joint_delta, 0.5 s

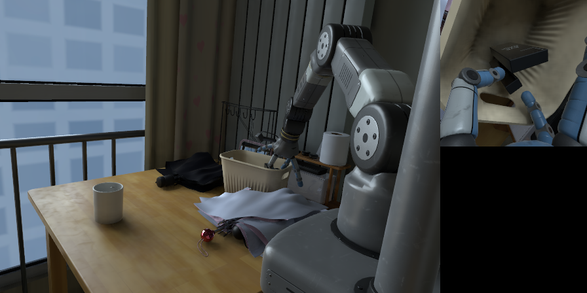R joints 37 52 80 8 25 49, 470 -318 128, 35 -19 -92, -7 -98 18, 34, tips 0 -24 123, 96 0 108, 0 24 123, -96 0 108. Torso joints 230. Camera -141 492 427, 73 -65 -23, -65 -76 7

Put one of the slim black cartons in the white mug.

R501511501505488494494t500505500i500500500m500495500r500500500
